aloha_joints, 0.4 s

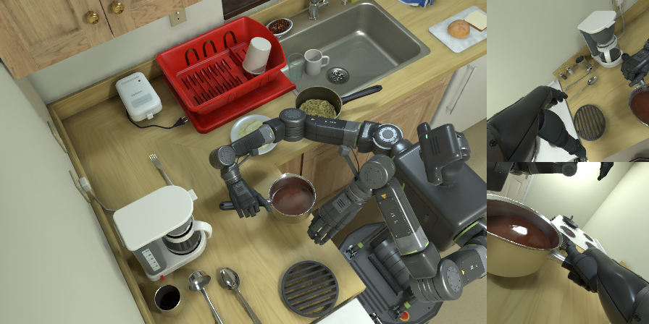R joints 87 52 -62 65 131 -90 -67, 537 -278 68, -5 34 -94, 7 94 34, 0, tips 54 100 78, 22 35 71, 5 37 71, -11 36 66, -28 39 63. L joints 130 5 -63 80 80 -115 72, 434 -41 324, 0 0 -100, -100 0 0, 96, tips 15 12 123, 21 -106 124, 4 -106 125, -13 -107 122, -28 -104 102. Torso joints 210. Camera 840 324 1485, -22 -48 -85, -86 50 -6
[2.262, 0.079, -1.099, 1.388, 1.393, -2.011, 1.249, 1.00, 0.015, 0.012, 0.123, 0.021, -0.106, 0.124, 0.004, -0.106, 0.125, -0.013, -0.107, 0.122, -0.028, -0.104, 0.102, 1.516, 0.910, -1.087, 1.139, 2.290, -1.571, -1.177, 0.00, 0.054, 0.100, 0.078, 0.022, 0.035, 0.071, 0.005, 0.037, 0.071, -0.011, 0.036, 0.066, -0.028, 0.039, 0.063, 0.210]

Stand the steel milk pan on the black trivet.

[2.236, 0.076, -1.093, 1.384, 1.376, -2.012, 1.240, 1.00, 0.015, 0.012, 0.123, 0.021, -0.106, 0.124, 0.004, -0.106, 0.125, -0.013, -0.107, 0.122, -0.028, -0.104, 0.102, 1.463, 0.867, -0.992, 1.092, 2.236, -1.631, -1.144, 0.00, 0.054, 0.099, 0.078, 0.022, 0.036, 0.067, 0.005, 0.039, 0.066, -0.011, 0.037, 0.062, -0.028, 0.039, 0.062, 0.221]
